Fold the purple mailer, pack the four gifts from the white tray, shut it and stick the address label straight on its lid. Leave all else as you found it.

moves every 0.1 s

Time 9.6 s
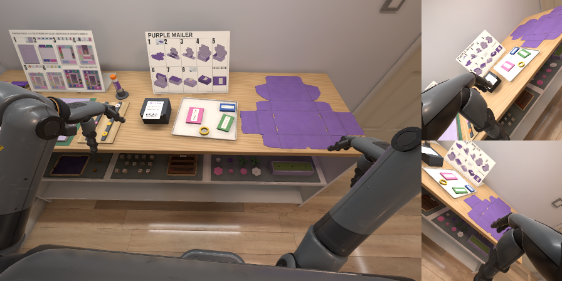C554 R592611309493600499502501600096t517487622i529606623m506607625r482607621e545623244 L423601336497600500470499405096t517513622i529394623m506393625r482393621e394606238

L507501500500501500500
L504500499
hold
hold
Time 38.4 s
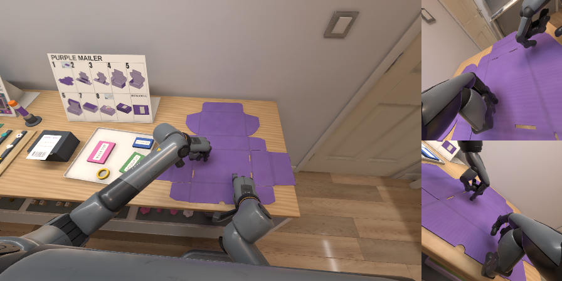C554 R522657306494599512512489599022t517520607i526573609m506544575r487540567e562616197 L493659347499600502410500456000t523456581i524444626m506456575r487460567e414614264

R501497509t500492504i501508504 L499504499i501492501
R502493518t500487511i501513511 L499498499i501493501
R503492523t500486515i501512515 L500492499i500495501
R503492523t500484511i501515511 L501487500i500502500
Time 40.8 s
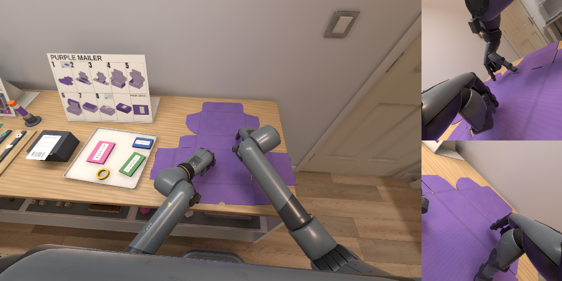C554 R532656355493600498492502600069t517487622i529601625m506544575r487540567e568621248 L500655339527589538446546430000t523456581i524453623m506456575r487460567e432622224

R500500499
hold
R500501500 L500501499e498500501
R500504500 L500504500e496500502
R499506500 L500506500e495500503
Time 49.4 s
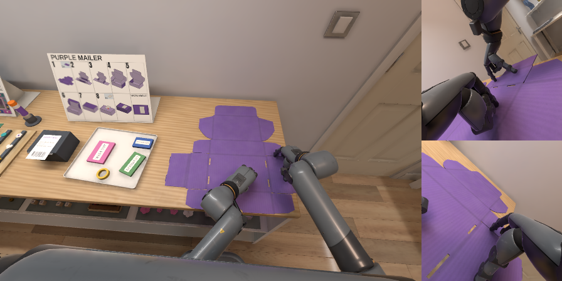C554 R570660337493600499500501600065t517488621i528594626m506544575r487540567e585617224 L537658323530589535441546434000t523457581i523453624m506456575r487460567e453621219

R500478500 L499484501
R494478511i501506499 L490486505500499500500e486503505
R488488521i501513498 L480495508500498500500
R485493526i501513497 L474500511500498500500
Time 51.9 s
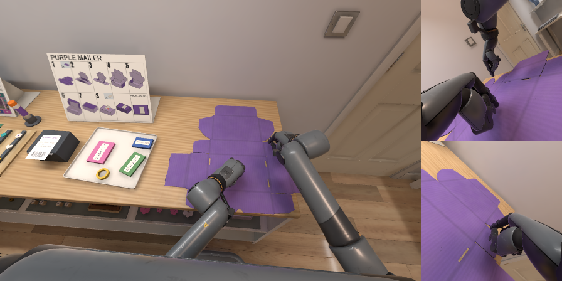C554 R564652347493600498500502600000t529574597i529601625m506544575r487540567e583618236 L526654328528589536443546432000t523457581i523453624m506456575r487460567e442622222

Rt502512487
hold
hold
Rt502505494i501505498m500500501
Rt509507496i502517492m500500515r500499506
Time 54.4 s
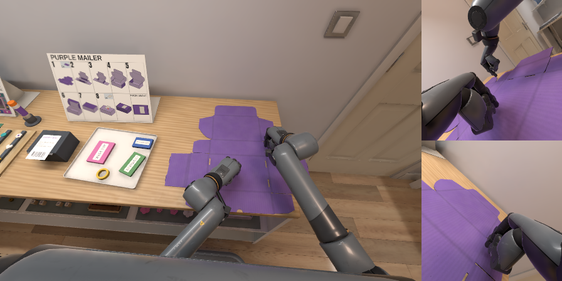C554 R558653356491599512495487599000t524545580i524548624m506543575r487540567e580619239 L523654329528589537444546431000t523457581i523453624m506456575r487460567e440622223

R484504522511497501500 L492501504
R483504523512497502500 L491501504500499500500
R484504523512497502500 L491500504
R484504522511496501500 L492500504
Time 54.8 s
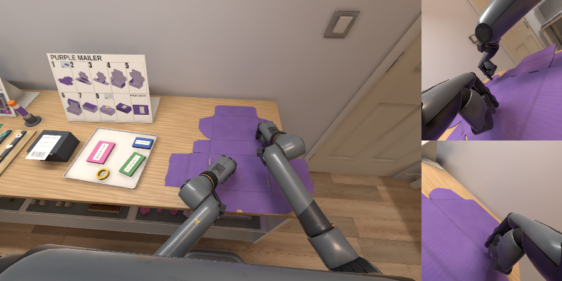C554 R550655368487595529490469595000t523544580i524548624m506543575r487540567e574620243 L519655331527589537445546431000t523457581i523453624m506456575r487460567e438622223

R484504522511496501500 L492500504500499500500
R485504523511497502500 L492500504
R488503517509498502500 L494500503
R494501508
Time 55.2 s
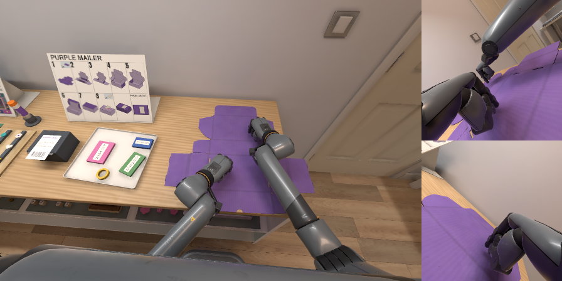C554 R544657377484589542486456589000t523544580i524548624m506543575r487540567e569621248 L516655333527589537445546430000t523457581i523453624m506456575r487460567e436622224

L499500500
R501499500501500500500
hold
hold
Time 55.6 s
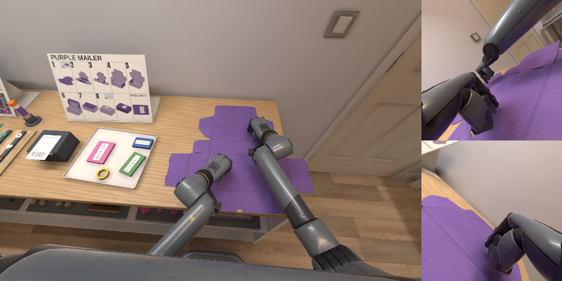C554 R544657377484588544486454588000t523544580i524548624m506543575r487540567e568621248 L515655333527589537445546430000t523457581i523453624m506456575r487460567e435622224

hold
hold
L500499499
hold
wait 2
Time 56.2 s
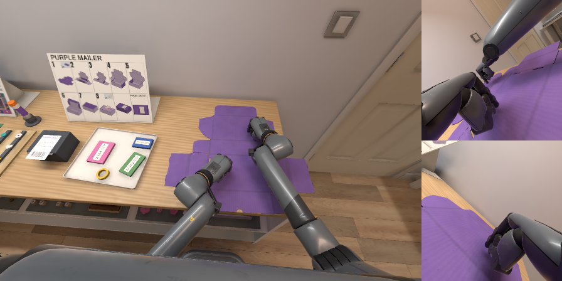C554 R544657377484588544486454588000t523544580i524548624m506543575r487540567e568621248 L515654332527589537445546430000t523457581i523453624m506456575r487460567e436622224

R500504500 L500503500
R500507499 L500507500
R500508499 L500508500
R500508500 L500507500
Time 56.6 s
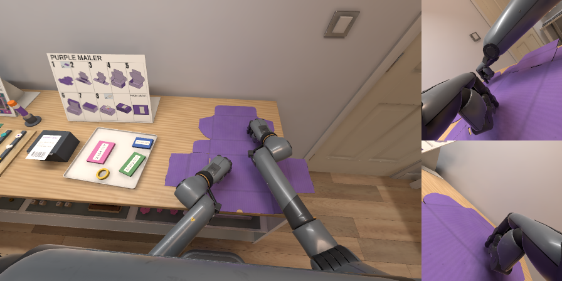C554 R544659377484589544486454588000t523544580i524548624m506543575r487540567e567621248 L515657332527589537445546430000t523457581i523453624m506456575r487460567e436622224

R500507500 L500508500
R500507500 L500507500
R500505500 L500504500
hold
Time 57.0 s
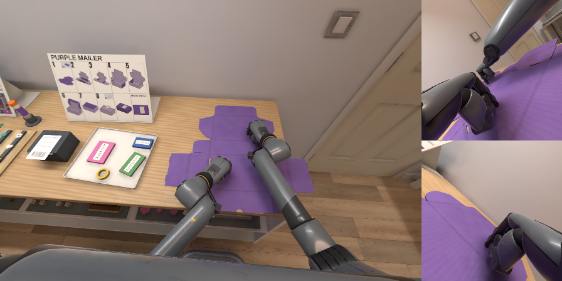C554 R544661378484588544486454588000t523544580i524548624m506543575r487540567e566621248 L515659333527589538445546430000t523457581i523453624m506456575r487460567e437622224

R503502499 L503504499
R507502497 L506504498
R509502496i500498499 L508504497
R510502496499501500500i500497499 L508504496499501501500
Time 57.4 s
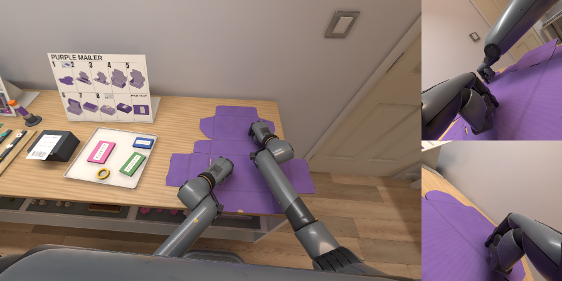C554 R546661376484588544486454588000t523544580i524549624m506543575r487540567e568621247 L518659332527589538445546430000t523457581i523453624m506456575r487460567e439622224

R510502496 L508504496
R510502496500501500500i500497499 L508504496500501500500
R509502496500501500500 L508504496500501500500
R509502496i500496499 L508503496
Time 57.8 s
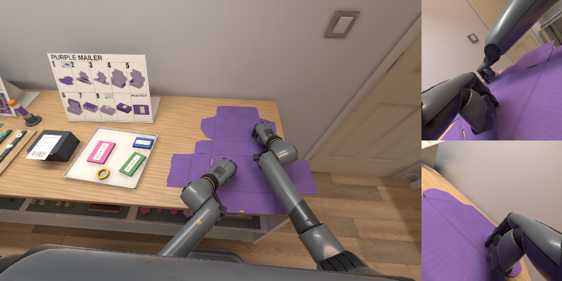C554 R550661375484588544488454588000t523544580i524548624m506543575r487540567e570621245 L521659331528588538444547431000t523457581i523453624m506456575r487460567e440622223

R510502496 L508504496499501501500
R510502496500501500500 L508504496
R509502496i500497499 L508504496
R509502496499501499500i500496499 L508504496499501500500
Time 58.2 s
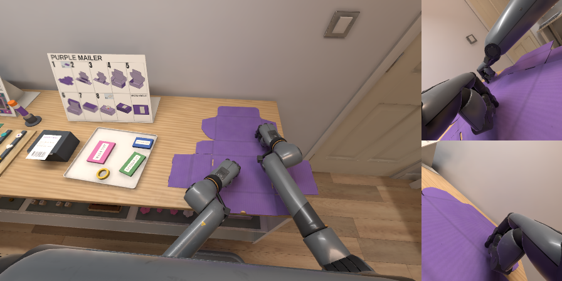C554 R553661373484588544489454588000t523544580i523547624m506543575r487540567e572621243 L524659329528589537444546431000t523457581i523453624m506456575r487460567e442622223

R510502496i500497499 L509504496
R509502497i500497499 L508504496
R506503498500501500500 L506504497500501501500
hold
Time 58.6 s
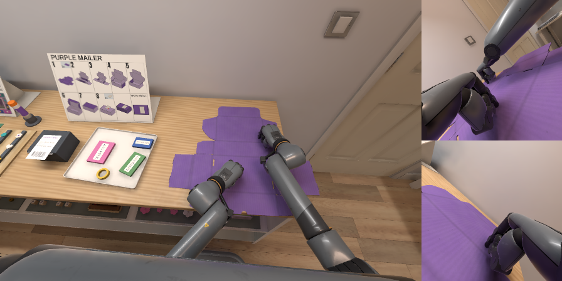C554 R556661372485588544489454588000t523544580i523547624m506543575r487540567e574621242 L526659328528589537443546432000t523457581i523453624m506456575r487460567e444622222

R501502500
hold
R501501500 L500503499
R501495500 L500499499
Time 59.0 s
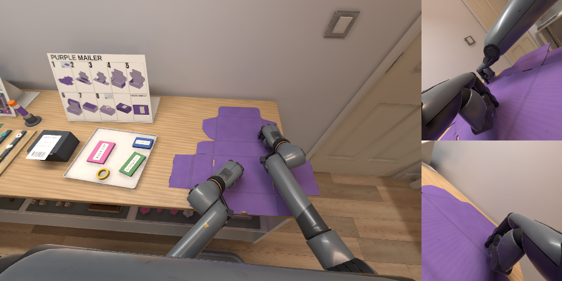C554 R556661372485588544490454588000t523544580i523547624m506543575r487540567e573621242 L526659328528589537443546432000t523457581i523453624m506456575r487460567e444622222

R501488500i500496499 L501494500
R500483500i500498499 L501490500
R501483501499500500500i500501500 L498489502
R509485505496502500500i500501500 L486493511
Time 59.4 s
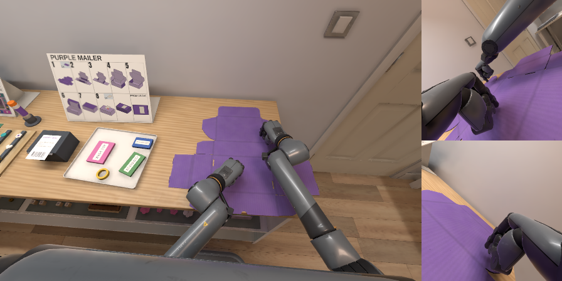C554 R557654372486589543490455589000t523544580i523546623m506543575r487540567e576620242 L525655329528589536443546432000t523457581i523453624m506456575r487460567e442622223

R517488509493504500500 L474497521
R520490511491505500500i500499500 L469500526
R521491511490506500500 L469500527
R521491511490506499500i500500501 L469500527
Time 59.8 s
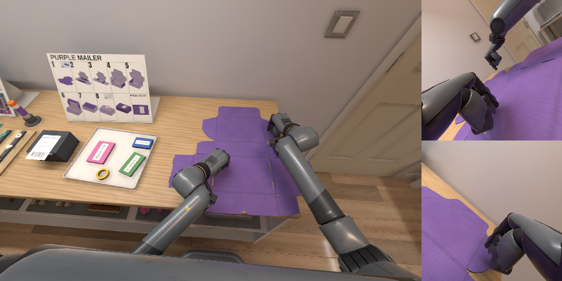C554 R566651376489594532497468595000t523544580i523546624m506543575r487540567e581617248 L512655339528589536443546432000t523457581i523453624m506456575r487460567e431623232

R521491510491506499500i500501500 L469500526
R522491510491506500500 L468500527
R522491510490505500500 L468500527
R521491511490505500500i500501500 L469500527
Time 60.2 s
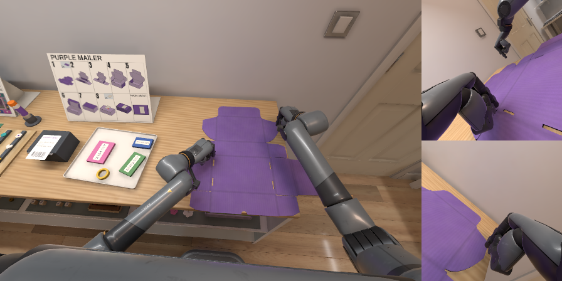C554 R574647380491597521504479598000t523544581i523547624m506543575r487540567e584613257 L500655350528589536443546432000t523457581i523453624m506456575r487460567e419620243

R521491511491506499500 L469499526
R522491510491506499500 L468499525
R522491510491506500500 L468500525
R522491510491505500500 L469500525
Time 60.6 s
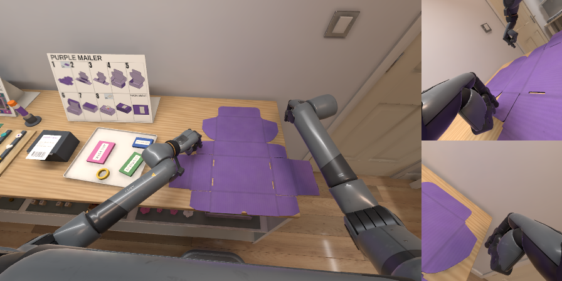C554 R584643384492599507514495599000t523543581i523547624m506543575r487540567e586607266 L485655362528589536443546432000t523457581i523453624m506456575r487460567e408614253

R520492509491505499500 L471501524
R513494506494503499500 L482505515
L495509505
L502511499
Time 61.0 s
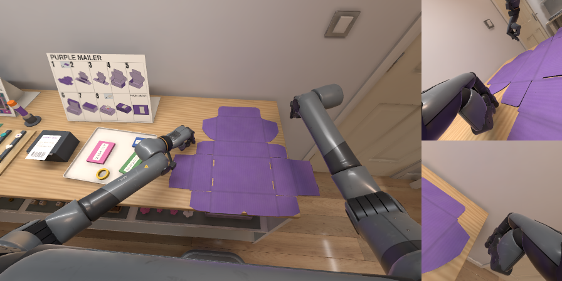C554 R589642386493600500517502599000t523543581i523547624m506543575r487540567e587603272 L479657367528589536443546432000t523457581i523453624m506456575r487460567e403609259

L504509498
L507506498
L510503498
L511501498
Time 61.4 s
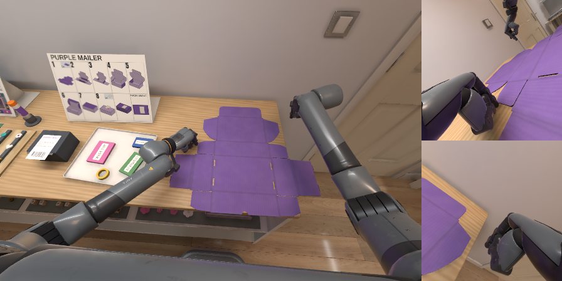C554 R589642386493600500517501599000t523543581i523547624m506543575r487540567e587603272 L482659367528589537443546432000t523457581i523453624m506456575r487460567e406611259

L512500497
L512500496i500499500
L512500496
L512500497
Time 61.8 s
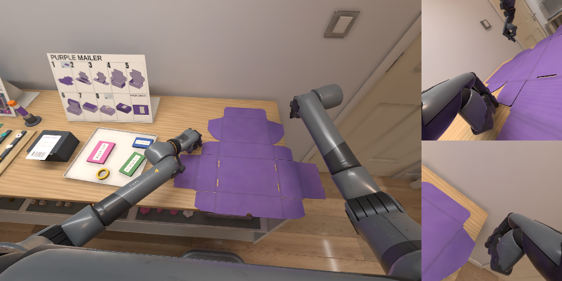C554 R589642386493600500517501599000t523543581i523547624m506543575r487540567e586603272 L487659366528589536443546432000t523457581i523453624m506456575r487460567e410614257

L512500497
L511501497i500498501
L511500497
L511500497
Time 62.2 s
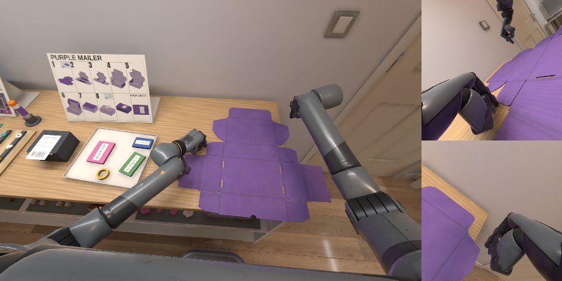C554 R589642386493600500517501599000t523543581i523547624m506543575r487540567e587603272 L492659364528589536443546432000t523456581i524452624m506456575r487460567e414616256

L512500497i500499500
L511501497i500501500
L511500497
L511500497
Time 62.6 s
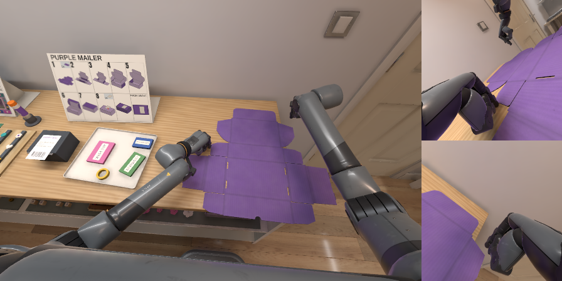C554 R589642386493600500517501599000t523543581i523547624m506543575r487540567e587603272 L497659363528589536443546432000t523456581i523453624m506456575r487460567e418618255

L511501497
L507501498
Li500501500
hold
hold
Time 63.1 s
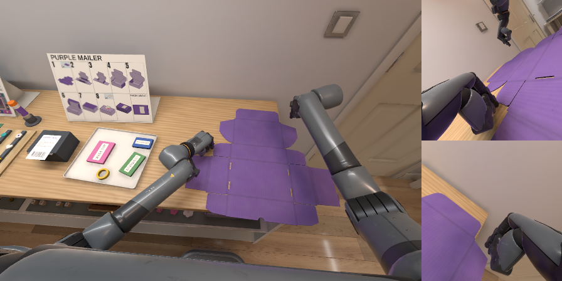C554 R589642386493600500517501599000t523543581i523547624m506543575r487540567e587603272 L499659362528589536443546432000t523456581i523453624m506456575r487460567e420619254

Rt502502501i500505502m500500501
Rt514514506i503533505m500503517r500499506
Rt526528508i506563497m500528544r500507530
Rt530540502i508581476m500579542r497547551
